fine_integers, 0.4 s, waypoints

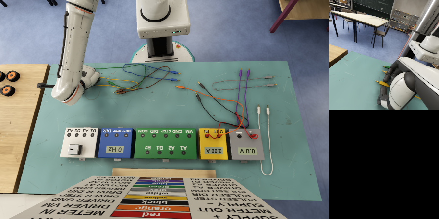R 460 -398 -2, -7 -30 -95, -97 23 0, 4, tips 24 48 154, 25 85 157, 9 62 106, -14 57 94, -30 55 85. Base. Camera 896 23 774, -32 -2 -95, 7 100 -5
46045,-39791,-231,17923,-22543,2875,450,2427,4805,15434,2533,8548,15652,930,6223,10554,-1407,5746,9369,-3007,5515,8461,0,0,0

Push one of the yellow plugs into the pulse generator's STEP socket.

46038,-39792,-286,18003,-22556,2981,0,2434,5470,15428,2655,7702,15664,924,6233,10555,-1413,5749,9334,-3048,5647,8337,-1,-86,0
